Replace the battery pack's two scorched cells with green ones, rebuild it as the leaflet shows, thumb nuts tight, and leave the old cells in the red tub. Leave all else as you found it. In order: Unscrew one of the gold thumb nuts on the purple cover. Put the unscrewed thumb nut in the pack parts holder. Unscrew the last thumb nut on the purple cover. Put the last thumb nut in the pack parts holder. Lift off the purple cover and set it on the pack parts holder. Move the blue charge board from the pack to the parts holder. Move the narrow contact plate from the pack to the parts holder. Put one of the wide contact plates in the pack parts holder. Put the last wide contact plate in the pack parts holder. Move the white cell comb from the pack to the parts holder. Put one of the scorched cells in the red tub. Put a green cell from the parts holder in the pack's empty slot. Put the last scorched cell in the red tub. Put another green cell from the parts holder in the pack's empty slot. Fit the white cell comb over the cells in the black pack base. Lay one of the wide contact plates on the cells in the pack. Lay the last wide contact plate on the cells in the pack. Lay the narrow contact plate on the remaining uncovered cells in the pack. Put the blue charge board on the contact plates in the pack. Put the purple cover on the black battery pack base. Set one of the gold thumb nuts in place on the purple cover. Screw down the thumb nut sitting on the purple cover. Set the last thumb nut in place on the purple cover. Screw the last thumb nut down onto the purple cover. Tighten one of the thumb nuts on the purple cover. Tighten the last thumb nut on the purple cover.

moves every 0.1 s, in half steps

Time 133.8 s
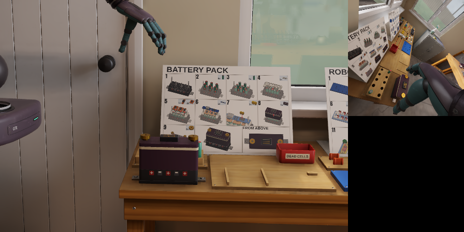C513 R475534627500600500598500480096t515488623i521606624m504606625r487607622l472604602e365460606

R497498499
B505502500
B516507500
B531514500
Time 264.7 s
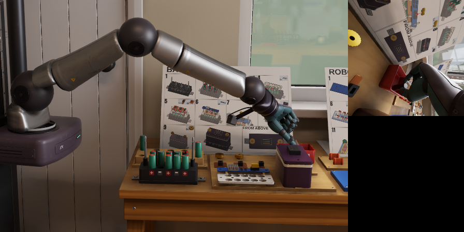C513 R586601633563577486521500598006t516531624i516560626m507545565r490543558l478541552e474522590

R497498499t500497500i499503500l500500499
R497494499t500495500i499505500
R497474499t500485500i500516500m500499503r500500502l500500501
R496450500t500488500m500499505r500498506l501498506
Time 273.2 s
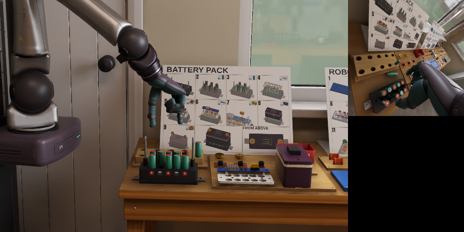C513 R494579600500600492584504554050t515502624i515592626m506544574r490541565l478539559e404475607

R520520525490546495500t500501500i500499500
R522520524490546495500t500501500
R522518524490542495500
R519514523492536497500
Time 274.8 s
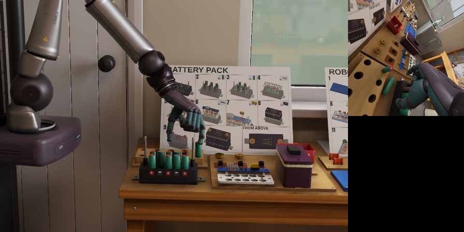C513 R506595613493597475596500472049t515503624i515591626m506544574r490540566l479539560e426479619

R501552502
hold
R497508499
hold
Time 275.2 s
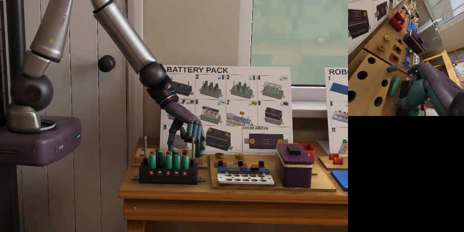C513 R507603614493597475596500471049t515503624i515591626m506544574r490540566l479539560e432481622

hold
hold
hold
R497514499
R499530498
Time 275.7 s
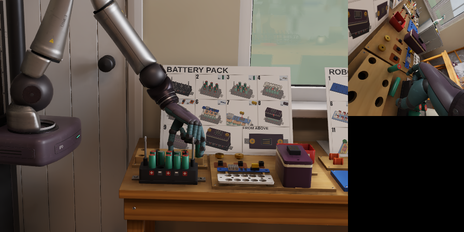C513 R507605614493597475596500471049t515503624i515591626m506544574r490540566l479539560e432482622

R499544498
R499546498
R499542496500500500500
R499536496
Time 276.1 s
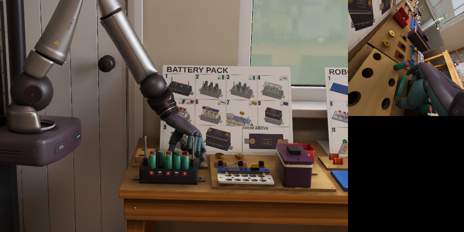C513 R507613614493597475596500471049t515503624i515591626m506544574r490540566l479539560e439485625

R499522498
hold
hold
hold
Rt500506500i500496500
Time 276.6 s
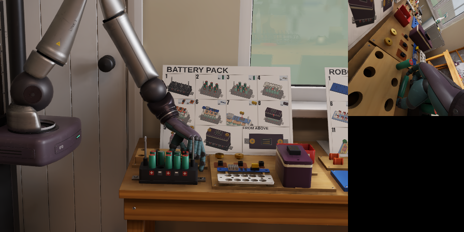C513 R507615614493597475596500471049t515503624i515590626m506544574r490540566l479539560e441487626

hold
Rt500506500i500496500
Rt500505500i500496500
Rt501500500i500496500
Rt500504500
Rt501510500i501491500m500500498r500501498l500500498
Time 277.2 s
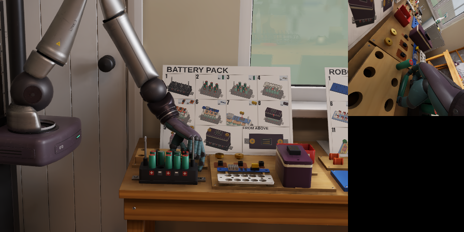C513 R507615614493597475596500471042t515508624i515586625m506544574r490540566l479539560e441487626

Rt500517499i501486499m500500497r500500497
Ri501485499m500500497r500500497l501500497
Rt500517499i501483499m500500497r500500497
Rm500500497r500500497l501500498
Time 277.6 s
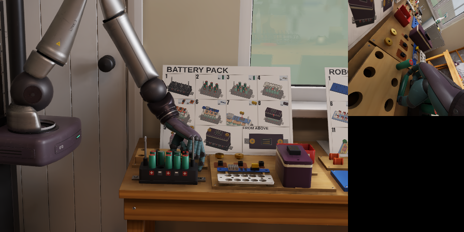C513 R507615614493597475596500471039t514510624i515585625m506544570r490540562l479539556e441487626

Rt501517498m500500497r500500497l500500498
Rm500500497r500500497l500500498
hold
Rm500500497r500501497l500501498
hold
R497496499m500500497l500501498
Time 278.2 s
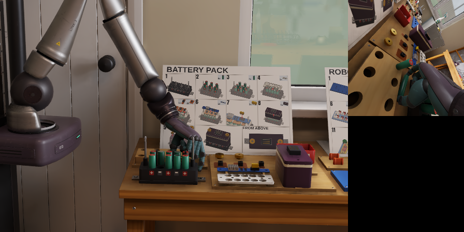C513 R507615614493597475596500471039t515511624i515585625m506544565r490541558l479540553e441487626

R497478499
R497458499m500501499r499501499l500501499
R498438501
R495432504502500499500
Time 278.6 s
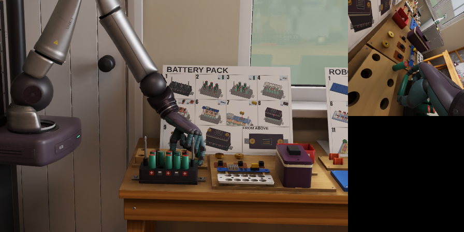C513 R507610614493597475596500471039t515511624i515585625m506544563r490541557l478541552e437484624

R489438515510500498500r500502499
R478452526519500495500
R467472542529500491500
R458488554534500489500
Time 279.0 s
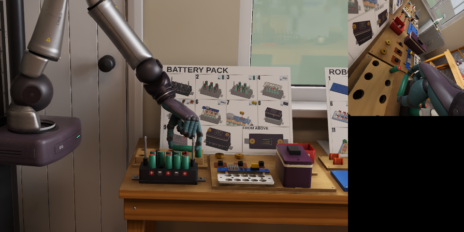C513 R505601617495598482596500471039t515511624i515585625m506545563r490543556l478542551e426479621

R455496562538500488500
R457500561541500489500
R462508551535500491500
R469516537528500494500
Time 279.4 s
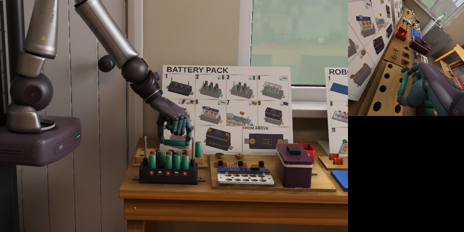C513 R498600630502600506596500471039t515511624i515585625m506545563r490543556l478542551e419477620

R479528523516500496500
R488532513
R495524504
R498512501502500499500
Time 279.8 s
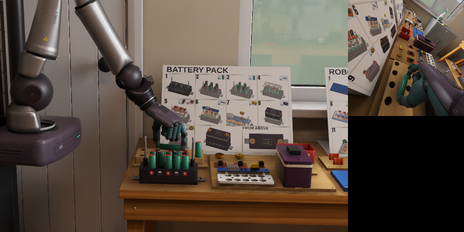C513 R495605633504599513596500472039t515511624i515585625m506545563r490543556l478542551e423478620

hold
hold
hold
hold
R499504498
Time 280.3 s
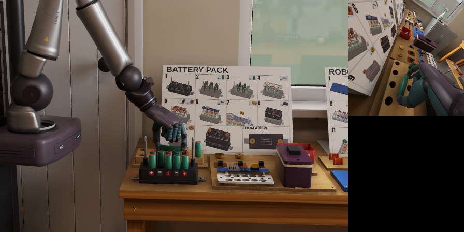C513 R495606633504599513596500472039t515511624i515585625m506545563r490543556l478542551e424478620

R499508498
R499512498
R497510499
hold
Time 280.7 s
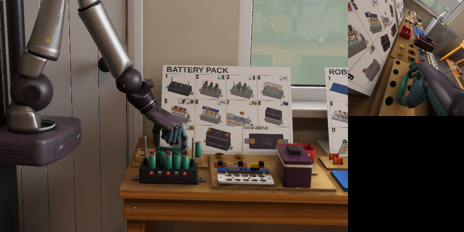C513 R496607633504599513596500472039t515511624i515585625m506545563r490543556l478542551e426479619

R497498499
hold
hold
hold
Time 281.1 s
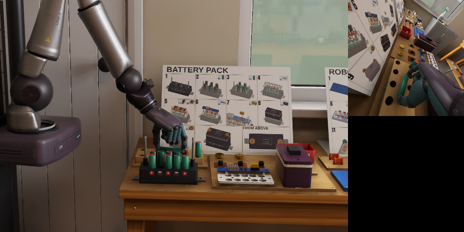C513 R495607633504599513596500472039t515511624i515585625m506545563r490543556l478542551e426479619

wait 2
Rt501512499i501487499
Rt500504500i500496500
Rt500499500i500501500
Rt500497500i500503500
Rt500495500i500505500
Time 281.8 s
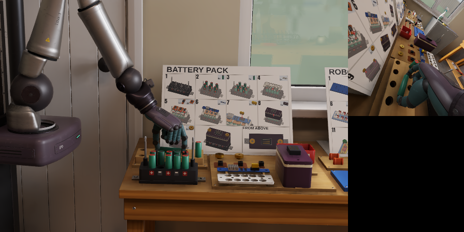C513 R495607633504599513596500472042t515509624i514588625m506545563r490543556l478542551e426479619

hold
Rt500496500i500501500m500499503r500498502l500499502
Rm500499507r500499504
Rm500498507r500497504l501498505
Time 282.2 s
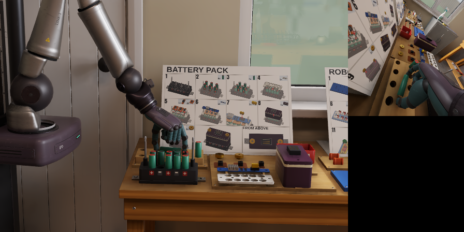C513 R495607633504599513596500472048t515504624i514591625m506544566r490542558l478541553e426479619

Rm500500506r500499506l500499504
R497494499m500500504r500500504l500500503
R497478499m500501503r500500504l500500502
R497460499m500500502
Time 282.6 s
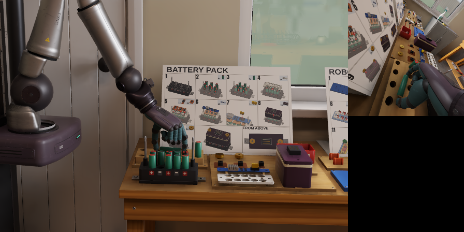C513 R495606633504599513596500471048t515504624i514590625m506543573r490541564l478540557e425479619

R494454502496492500500r500500502l501500502
R491460505489482500500
R488472507482472503500r500500501
R485484506479468501500l500499501
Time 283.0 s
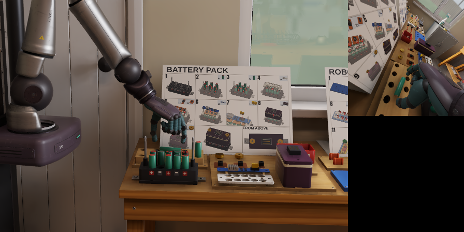C513 R494600634503600508598499479048t515504624i514590625m506543574r490541566l479540559e416477620

R489492504484476502500
hold
hold
hold
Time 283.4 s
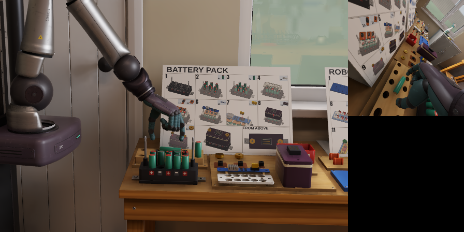C513 R493599634502600501599499490048t515504624i514590625m506543574r490540566l478539560e414476619

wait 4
R499500498
hold
hold
hold
R496498501492486497500t500512500i500489500
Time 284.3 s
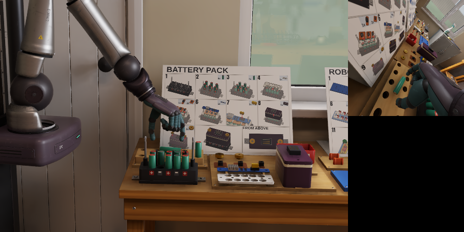C513 R493599634501600501600499490047t515504624i514590625m506543574r490540566l478539560e415476620

R493498503483472496500
R491498505476462494500t501511500i501489500
R491500505474460495500t500510500i500488500
R491500505476460492500t500509500i500493500
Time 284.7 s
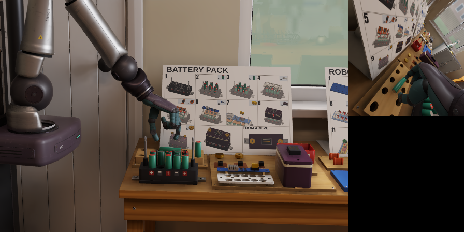C513 R492599635506599488599496512024t515519624i515574626m506543574r490540566l478539560e414476619

R491500504476460492500i500494500
R491500504476460492500t500502500i500497500
R491500504474460495500i500496500
R491500504474460495500t501506499i501491498m500500499r500500499l500501498
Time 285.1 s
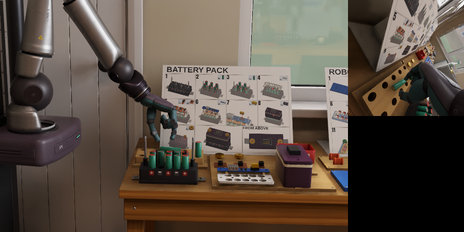C513 R491599635514596476593495536018t515523624i515569626m506543574r490540566l478539560e414476619

R491500504474460495500t500501500i500499500m500500501r499500500l501500500
R491502504476460492500m500500501r500500501
R492502501476460492500r500500501l500500501
R491504499479460489500t500499500
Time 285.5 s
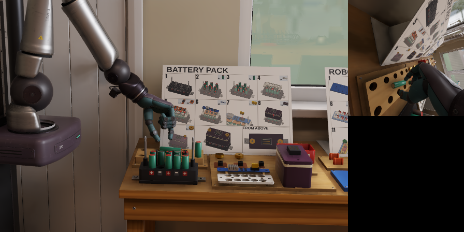C513 R491599635524591467583498555016t515525624i515569626m506543575r490540566l479539560e414476618

R491504499482460487500
R492504501489466487500e512502474
R494504500492474490500e517502461
R494502500495480491500e521504447
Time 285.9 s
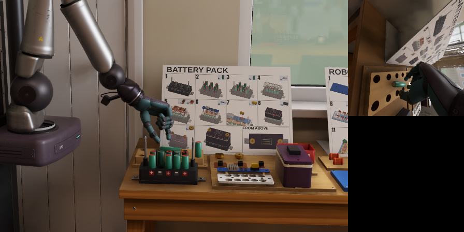C513 R490600635538586466569499572017t515524624i515569626m506543575r490540566l478539560e416476614

R495500498495482491500e523506438
R495502498495480491500e526510428
R495502498494478489500e532518409
R495502498493474488500e535530388
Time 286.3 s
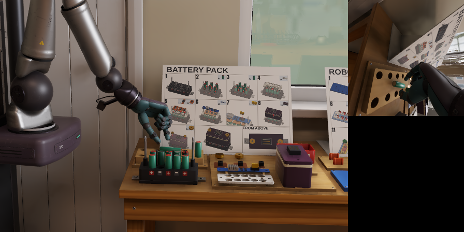C513 R489600635546582468559498581017t515524624i515569626m506543575r490540566l478539560e420478602

R495502498492470486500e539544366
R495504498490466485500e542566339
R494504496489462483500e538594317
R494504496488460481500e524618309
